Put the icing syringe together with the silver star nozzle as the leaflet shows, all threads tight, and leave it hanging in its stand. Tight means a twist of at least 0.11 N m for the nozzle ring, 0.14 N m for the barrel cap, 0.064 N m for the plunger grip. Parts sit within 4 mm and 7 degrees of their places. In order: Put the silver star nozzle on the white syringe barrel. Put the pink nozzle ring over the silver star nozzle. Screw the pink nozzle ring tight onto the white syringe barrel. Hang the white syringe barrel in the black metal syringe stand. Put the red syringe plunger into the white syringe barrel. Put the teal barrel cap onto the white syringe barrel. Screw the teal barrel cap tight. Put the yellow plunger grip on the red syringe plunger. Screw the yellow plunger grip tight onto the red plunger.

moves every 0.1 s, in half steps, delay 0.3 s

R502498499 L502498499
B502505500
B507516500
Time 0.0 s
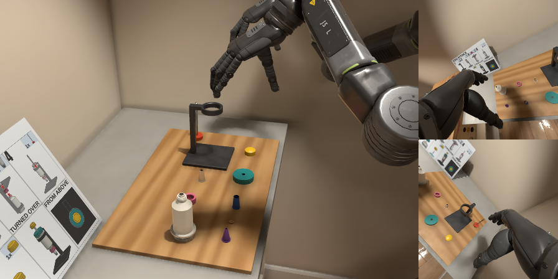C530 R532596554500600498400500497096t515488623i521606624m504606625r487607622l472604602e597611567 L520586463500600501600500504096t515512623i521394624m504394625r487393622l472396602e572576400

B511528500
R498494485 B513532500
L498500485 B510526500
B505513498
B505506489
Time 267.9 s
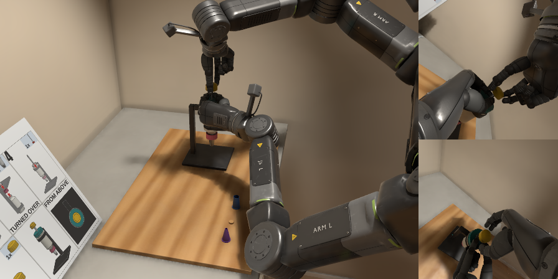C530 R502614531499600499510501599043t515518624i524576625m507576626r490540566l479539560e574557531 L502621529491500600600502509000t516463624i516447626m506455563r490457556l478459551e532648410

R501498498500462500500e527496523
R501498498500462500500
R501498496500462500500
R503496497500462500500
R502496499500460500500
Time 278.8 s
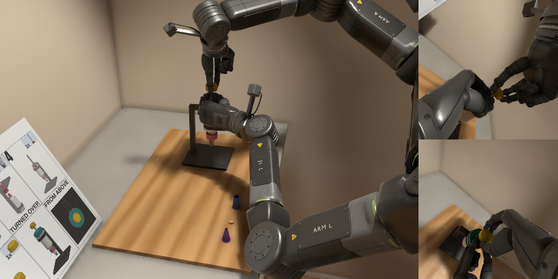C530 R502614531498600500524501597025t516526624i524567625m506565625r490542558l479541553e572557528 L502621529491500600600502509000t515463624i516447626m506455563r490457556l478459551e532648410

hold
R503498497
hold
hold
Rt500503500i500499500m500499500
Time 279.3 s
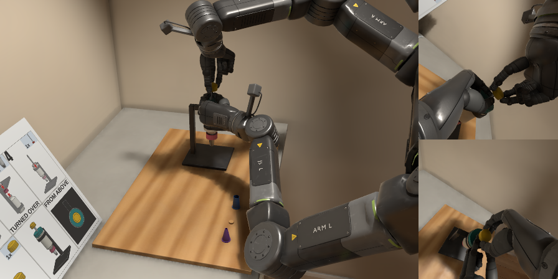C530 R502614531498600500534501594025t516526624i524567625m506565625r490542558l479541553e570558527 L502621529491500600600502509000t515463624i516447626m506455563r490457556l478459551e532648410

Rt499500500i500499500m500499500
Rt500499500i500501500m500501500
Rt500498500i500502500m500502500
Rt500498500i500503500m500503500
Rt500497500i500503500m500503500
Rt500494500i500507500m500508500r500499502l500500502
Rr500499505
Rr500500504l501498503
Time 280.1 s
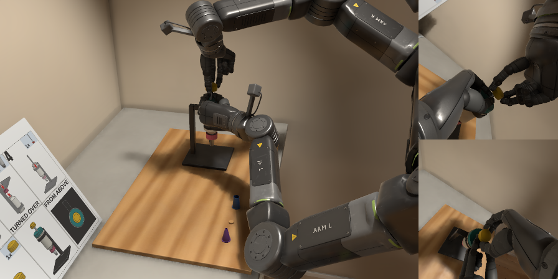C530 R502614531498600500534501594031t515523625i524570626m506568625r490542558l479541553e570558527 L502621529491500600600502509000t515463624i516446626m506455563r490457556l478459551e532648410

Ri499501500r500500503l501498503
Rr500500502l501498503
Rr500500502l500500503
Rr500500502l500500502
hold
Rr500499501
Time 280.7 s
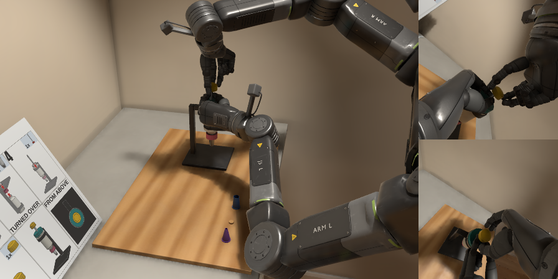C530 R502614531498600500534501594043t515518625i523576626m506575625r490541564l479539558e570558527 L502621529491500600600502509000t515463624i516446626m506455563r490457556l478459551e532648410

Rr500499501
hold
R501496498500496500500
R501496498501488498500
R502496499501478498500
R502498499500470500500
R502498499500464500500
R501496498500460500500e525488520
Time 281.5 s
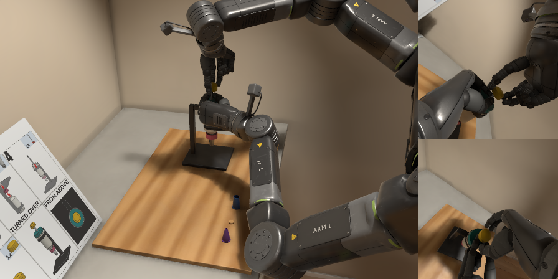C530 R502614531499600500526501596043t515518625i523576626m506575625r490540566l479539559e572557528 L502621529491500600600502509000t515463624i516446626m506455563r490457556l478459551e532648410

R501496498500460500500
R501498498500462500500
R501498498500462500500
R501498498500462500500
R501498498500462500500
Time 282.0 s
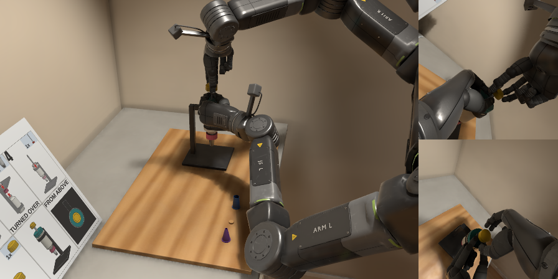C530 R502614531499600499493501600043t515518625i523576626m506575625r490540566l479539559e578555534 L502621529491500600600502509000t515463624i516446626m506455563r490457556l478459551e532648410

R501498498500462500500
R501496498500460500500e527500523
R501496496500460500500
R501496496500462500500
R499498498500462500500
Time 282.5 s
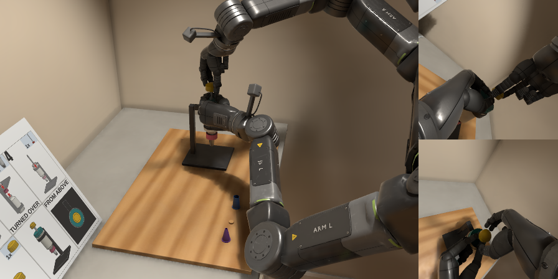C530 R502614531500600499459501591043t515518625i523576626m506575625r490540566l479539559e585555540 L502621529491500600600502509000t515463624i516446626m506455563r490457556l478459551e532648410

R499498498500462500500
R501496498499462502500
R501496496499460502500e527508521
R501498498500460500500
R501498498500462500500
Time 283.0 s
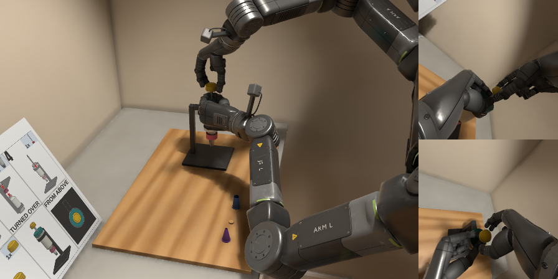C530 R501614531501600499430501572043t515518625i523576626m506575625r490540566l479539559e591558546 L502621529491500600600502509000t515463624i516446626m506455563r490457556l478459551e532648410

R501498496500462500500
R501498496500462500500
R502496499500462500500
R502496499500462500500
R501496498500460500500
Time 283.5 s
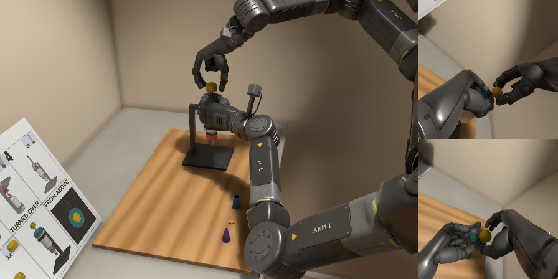C530 R501614531501600499410501543043t515518625i523576626m506575625r490540566l479539559e597561551 L502621529491500600600502509000t515463624i516446626m506455563r490457556l478459551e532648410

R499498498500460500500e511516512
R501498498499462502500
R501498498500462500500
R501498498500462500500
R501496498500462500500
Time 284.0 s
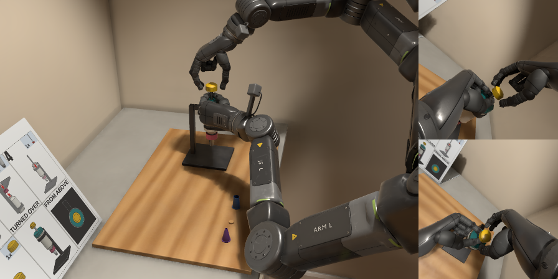C530 R501614531501600500400501509043t515518625i523576626m506575625r490540566l479539559e600566555 L502621529491500600600502509000t515463624i516446626m506455563r490457556l478459551e532648410

R501498498500462500500
R501498498500460500500
R501498498498460499500
R501498498498460499500e486516498
R501498496500462500500
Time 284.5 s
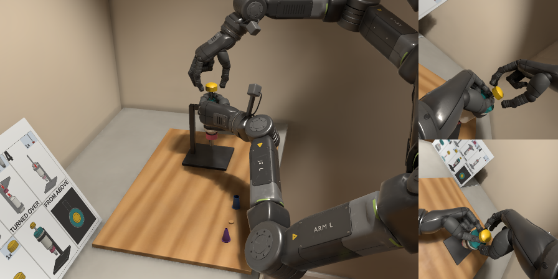C530 R501614531501600500403501475043t515518625i523576626m506575625r490540566l479539559e599572556 L502621529491500600600502509000t515463624i516446626m506455563r490457556l478459551e532648410

R501496496500462500500
R501496498500462500500
R501498498500460500500
R501498496500460500500
R501498496500462500500
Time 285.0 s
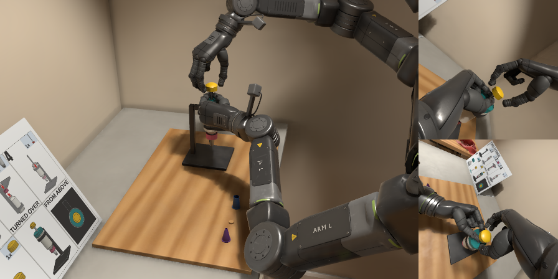C530 R501614531502600500418501443043t515518625i523576626m506575625r490540566l479539559e595576555 L502621529491500600600502509000t515463624i516446626m506455563r490457556l478459551e532648410

R501498498500462500500
R501498498500462500500e464502481
R501498498500460500500
R501496498500462500500
R501498496501462498500
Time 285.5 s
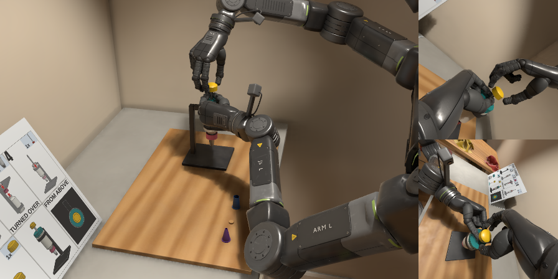C530 R501614530502600500443501418043t515518625i523576626m506575625r490540566l479539559e587579552 L502621529491500600600502509000t515463624i516446626m506455563r490457556l478459551e532648410

R501498496501466498500
R501498496500472500500
R502496499500482500500
hold
hold
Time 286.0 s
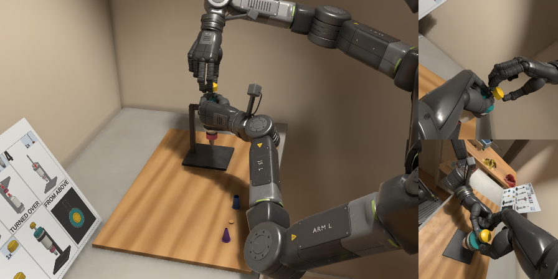C530 R501614530502600500471500404043t515518625i523576626m506575625r490540566l479539559e578579546 L502621529491500600600502509000t515463624i516446626m506455563r490457556l478459551e532648410

hold
Rt500506500i500495500m500495500
hold
Ri500494500m500495500
Rt499505500i500494500m500495500
Rt499505500i500494500m500495500
